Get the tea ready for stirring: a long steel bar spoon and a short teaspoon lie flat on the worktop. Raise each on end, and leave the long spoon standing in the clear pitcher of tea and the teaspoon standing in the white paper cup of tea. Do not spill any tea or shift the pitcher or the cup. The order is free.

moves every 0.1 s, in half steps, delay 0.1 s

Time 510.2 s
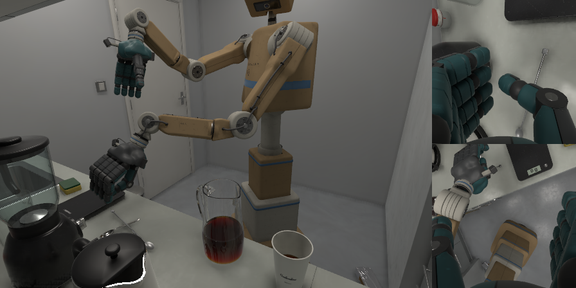C519 R421520492493593464444526579156t500404681i543593684m514593684r486593684l457593684e477507559 L409597429449577462538560570011t500506677i543469683m514469683r486469683l457469683e526553464

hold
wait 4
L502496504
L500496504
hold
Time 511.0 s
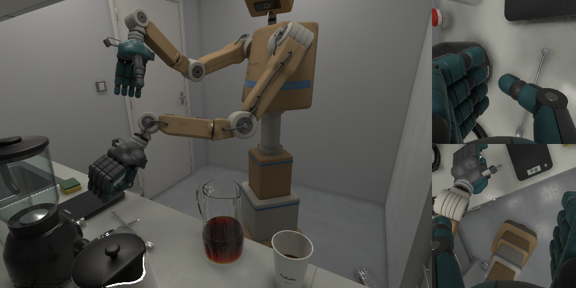C519 R421520492493593464444526579156t500404681i543593684m514593684r486593684l457593684e477507559 L409597429449577462538560570018t500505677i543462683m514462683r486462683l457462683e526553464

L502496502
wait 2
Lt500496498
hold
Lt500497498
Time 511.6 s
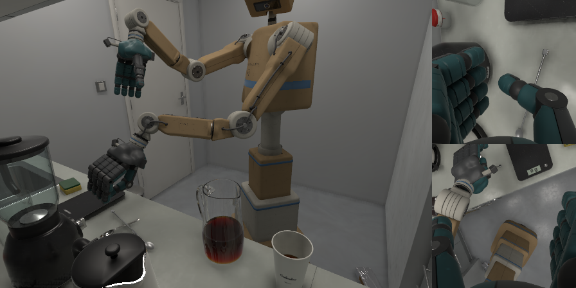C519 R421520492493593464444526579156t500404681i543593684m514593684r486593684l457593684e477507559 L408597429449577462538560570017t500505676i543462683m514462683r486462683l457462683e526553464

hold
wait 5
L503500506503504490500
L503508510506510482500
L502522516506514477500
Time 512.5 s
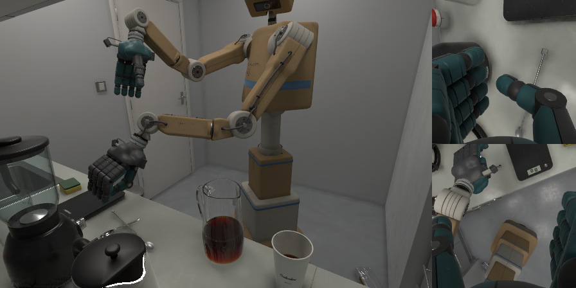C519 R421520492493593464444526579156t500404681i543593684m514593684r486593684l457593684e477507559 L409598429450579463540558570014t500502675i543462683m514462683r486462683l457462683e525552464

L506536523507514473500
L505544527507512475500
L507548527506510480500
L509552527
